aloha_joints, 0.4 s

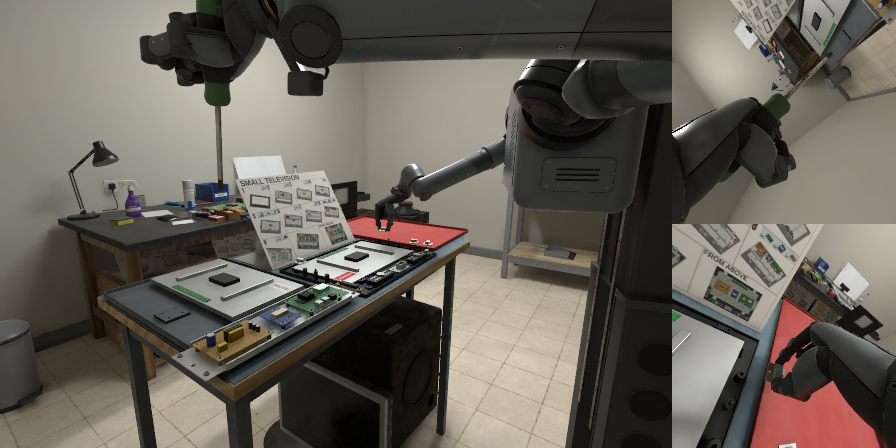R joints -16 82 -15 111 28 -45 77, 492 -499 66, 5 0 -100, 87 -50 4, 10, tips 17 27 124, 25 61 126, 6 45 63, -14 43 56. L joints 119 144 -121 116 -43 21 39, 514 493 453, 88 45 -12, -44 89 13, 0, tips 23 -35 94, 25 -44 66, 6 -38 66, -13 -38 60. Torso joints 730. Base. Camera 195 796 370, 34 -91 -22, -94 -35 -1
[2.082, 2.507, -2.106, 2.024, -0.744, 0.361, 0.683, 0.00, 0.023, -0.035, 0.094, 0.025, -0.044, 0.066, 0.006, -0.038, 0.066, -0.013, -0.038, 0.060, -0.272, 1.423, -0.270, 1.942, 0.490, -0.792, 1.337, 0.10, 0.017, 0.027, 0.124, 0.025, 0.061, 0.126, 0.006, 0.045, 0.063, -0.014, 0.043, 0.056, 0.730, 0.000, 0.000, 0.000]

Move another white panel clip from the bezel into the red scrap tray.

[2.077, 2.506, -2.100, 2.024, -0.745, 0.363, 0.689, 0.00, 0.023, -0.036, 0.094, 0.025, -0.045, 0.064, 0.006, -0.037, 0.060, -0.013, -0.038, 0.060, -0.443, 1.453, -0.186, 1.923, 0.455, -0.681, 1.374, 0.00, 0.019, 0.037, 0.122, 0.024, 0.051, 0.123, 0.006, 0.045, 0.063, -0.013, 0.043, 0.056, 0.729, 0.000, 0.000, 0.000]
